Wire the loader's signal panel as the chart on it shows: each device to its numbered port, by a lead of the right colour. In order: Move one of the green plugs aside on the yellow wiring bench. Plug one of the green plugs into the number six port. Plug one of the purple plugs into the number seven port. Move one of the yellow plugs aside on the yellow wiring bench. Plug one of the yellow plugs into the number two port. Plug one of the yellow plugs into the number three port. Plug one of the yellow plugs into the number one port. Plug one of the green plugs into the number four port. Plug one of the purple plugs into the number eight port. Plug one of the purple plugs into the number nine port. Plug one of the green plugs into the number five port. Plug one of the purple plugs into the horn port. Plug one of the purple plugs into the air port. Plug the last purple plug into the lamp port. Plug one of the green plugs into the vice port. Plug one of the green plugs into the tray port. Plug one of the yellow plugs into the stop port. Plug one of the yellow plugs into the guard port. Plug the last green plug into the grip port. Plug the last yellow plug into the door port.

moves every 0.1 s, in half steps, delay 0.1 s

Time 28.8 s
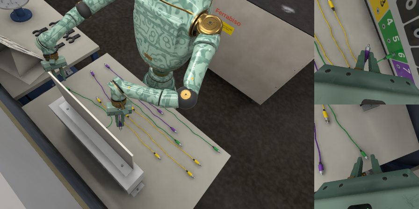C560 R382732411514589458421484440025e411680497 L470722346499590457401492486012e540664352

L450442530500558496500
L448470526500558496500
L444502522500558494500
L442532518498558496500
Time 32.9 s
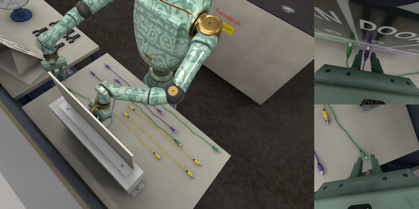C560 R382732411514589458421484440025e411680497 L441728349470590469427500569024e529667358

L546472528500492500500
L564488522500482500500
L580498500500466498500
L594502476500452498500
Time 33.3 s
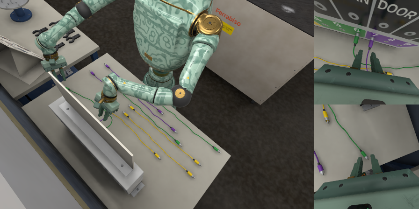C560 R382732411514589458421484440025e411680497 L451722354472590467423500564024e536666354

L596502458500444498500
L592502446500442498500
L588502444502442498500e544484484
L588502444500440500500e544482484
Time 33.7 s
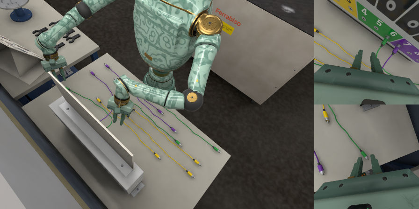C560 R382732411514589458421484440025e411680497 L471722345487590459404500530024e548665350

L590502440500438500500
L590502440500440498500
L590502442500440498500
L590506444500440498500
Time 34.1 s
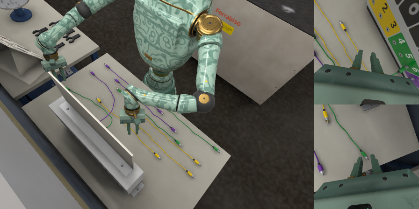C560 R382732411514589458421484440025e411680497 L490723333506590458401499486024e558662347

L588518444500442498500
L584532444500444500500
L572544454500452500500
L556552464500462500500
